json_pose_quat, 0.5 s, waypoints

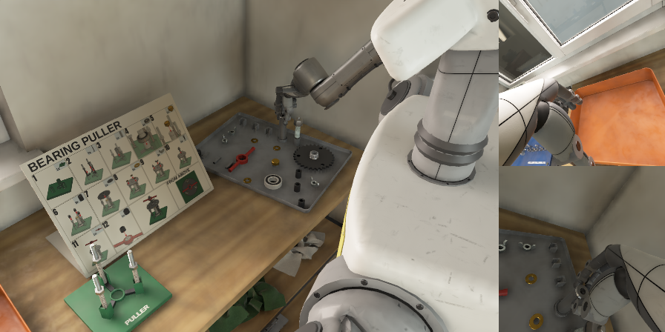R 486 -713 90, 4 4 -100, 66 -75 0, 15, tips 16 34 134, 26 67 135, 6 65 135, -11 45 62. L 596 373 342, -1 1 -100, -99 -11 0, 104, tips 9 10 133, 25 -112 135, 6 -113 135, -11 -113 131. Base. Camera 88 408 854, 33 -70 -63, -91 -42 0
{"right": {"position": [0.486, -0.713, 0.090], "rotation": [0.011, -0.934, -0.355, -0.024], "gripper": 0.015, "thumb": [0.016, 0.034, 0.134], "index": [0.026, 0.067, 0.135], "middle": [0.006, 0.065, 0.135], "ring": [-0.011, 0.045, 0.062]}, "left": {"position": [0.596, 0.373, 0.342], "rotation": [0.000, -0.745, 0.667, 0.004], "gripper": 0.104, "thumb": [0.009, 0.010, 0.133], "index": [0.025, -0.112, 0.135], "middle": [0.006, -0.113, 0.135], "ring": [-0.011, -0.113, 0.131]}, "base": [0.000, 0.000, 0.000]}

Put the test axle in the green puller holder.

{"right": {"position": [0.508, -0.633, 0.135], "rotation": [0.011, -0.937, -0.349, -0.023], "gripper": 0.001, "thumb": [0.018, 0.055, 0.126], "index": [0.024, 0.055, 0.131], "middle": [0.006, 0.055, 0.131], "ring": [-0.011, 0.046, 0.060]}, "left": {"position": [0.596, 0.374, 0.342], "rotation": [0.000, -0.745, 0.667, 0.003]}}
